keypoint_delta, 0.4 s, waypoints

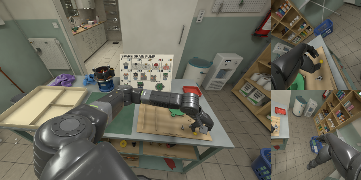R 500 118 -57, 0 100 0, 71 0 71, 96, tips 15 -12 123, 21 106 124, 4 106 125, -13 107 122, -28 104 102. L 320 508 256, 0 100 0, -100 0 0, 26, tips 16 -27 124, 24 -67 125, 6 -68 125, -10 -40 65, -21 -39 59. Base. Head 45 40. Camera 566, -1 66 75, 100 2 0

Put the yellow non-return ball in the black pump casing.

R500500500500500500500500500 L501532500495500499506500499t500503501i500498500m500498500r500500501l500500500 B500500500
